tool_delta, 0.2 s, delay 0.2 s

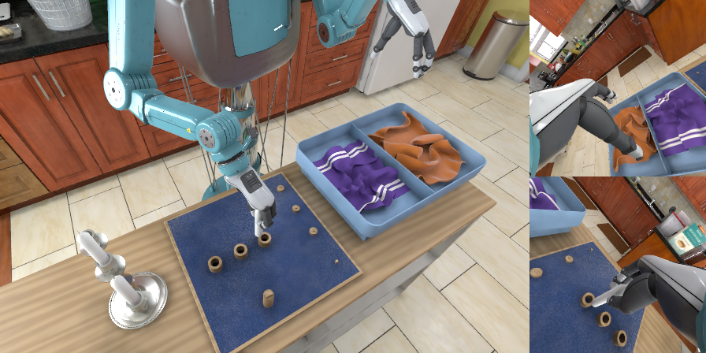R -5 575 378, 0 100 0, 66 0 -75, 11, tips 15 34 124, 24 60 125, 6 60 125. L 317 341 659, 0 100 0, -70 0 72, 96, tips 15 12 123, 21 -106 124, 4 -106 125. Base. Camera 713, 1 75 66, 100 -2 0

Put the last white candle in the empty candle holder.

R410452451500500473489t503521492i498489496m500490495 L500500500 B500500500
